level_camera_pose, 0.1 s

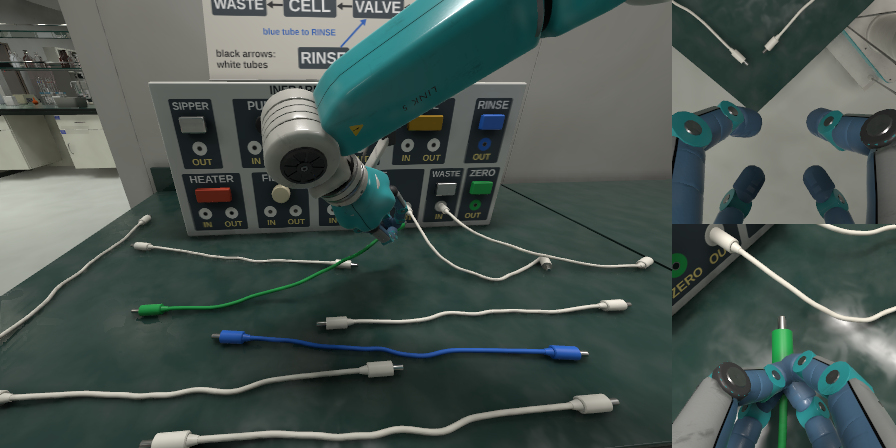R 81 185 378, 54 66 51, 14 53 -84, 0, tips 0 -2 121, 6 0 124, 0 9 122, -9 0 122. L -318 -70 137, 0 100 0, 100 0 8, 40, tips 0 27 123, 27 0 123, 0 -27 123, -27 0 123. Base. Head -5 26. Camera 270, 0 44 90, 100 0 0
R520546344554566551514553416000t500500500i500500500m500500500r500500500 L420483284500600500600500508040t500500500i500500500m500500500r500500500 B500500500 E500500

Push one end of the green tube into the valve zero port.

R521546347547566559525554419000t500519485i467500471m500471476r529500476 L420483284500600500600500508041 E499500
